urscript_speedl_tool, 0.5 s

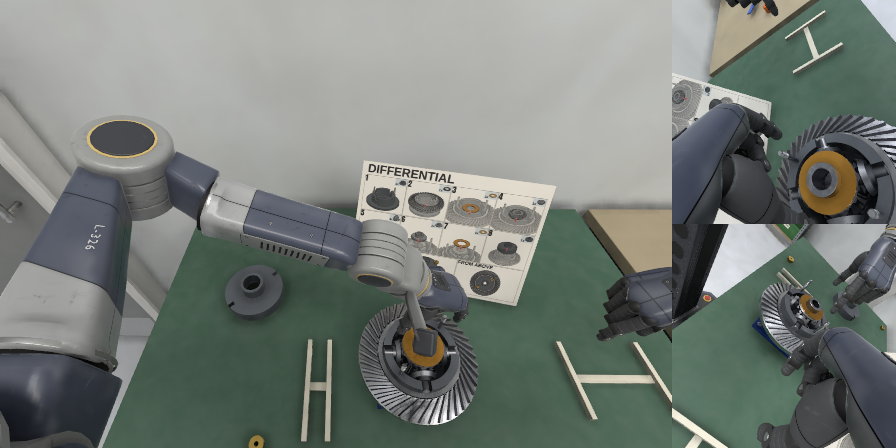R 462 488 206, -1 100 0, -99 -1 -12, 35, tips 15 12 124, 15 81 126, 7 44 74, -10 40 66, -21 40 59. L 161 511 235, -1 100 0, -98 -1 -21, 60, tips 15 5 124, 15 -98 125, 7 -43 74, -10 -40 66, -21 -39 60. Base. Camera 705, 0 74 67, 100 1 0

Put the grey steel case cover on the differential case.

speedl(in_tool([-0.011, 0.007, -0.001, 0.01, 0.01, 0.00]), a=5) # right
rq_move(161) # right
set_thumb([0.000, 0.000, 0.000]) # right
set_index([0.000, 0.000, 0.000]) # right
set_middle([0.000, 0.000, 0.000]) # right
set_ring([0.000, 0.000, 0.000]) # right
set_little([0.000, 0.000, 0.000]) # right
speedl(in_tool([-0.012, 0.006, 0.002, 0.00, 0.01, 0.00]), a=5) # left
rq_move(94) # left
set_thumb([0.000, 0.000, 0.000]) # left
set_index([0.000, 0.000, 0.000]) # left
set_middle([0.000, 0.000, 0.000]) # left
set_ring([0.000, 0.000, 0.000]) # left
set_little([0.000, 0.000, 0.000]) # left
set_base([0.111, 0.080, -0.193])
